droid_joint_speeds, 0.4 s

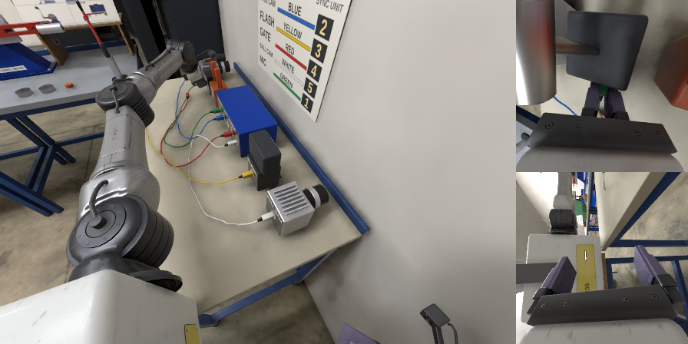R joints 33 19 -32 124 115 -84 31, 307 -10 881, -60 78 -19, 34 4 -94, 94. L joints 95 97 -88 46 84 -65 -54, 255 952 855, 30 39 -87, 2 -91 -41, 13. Torso joints 128. Base. Head 69 52. Camera 188 70 1271, 23 58 -78, 93 -36 0

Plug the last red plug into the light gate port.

[0.00, 0.00, 0.00, 0.00, 0.00, 0.00, 0.00, 0.00, 0.00, -0.01, 0.00, -0.02, 0.01, 0.01, 0.00, 0.64, 0.000, 0.000, 0.000, 0.002, 0.00, 0.00]
